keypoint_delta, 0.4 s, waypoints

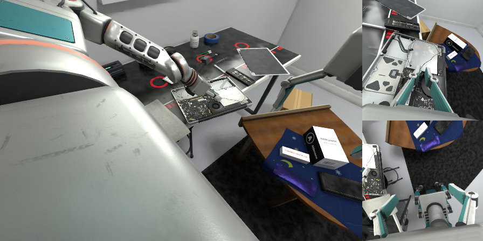R 273 257 191, 0 100 0, 61 0 -80, 144. L 162 471 524, 69 69 22, 37 -8 -92, 16. Camera 511, 0 78 63, 100 0 0

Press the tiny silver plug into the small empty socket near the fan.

R500500500 L505499502494504511497500503
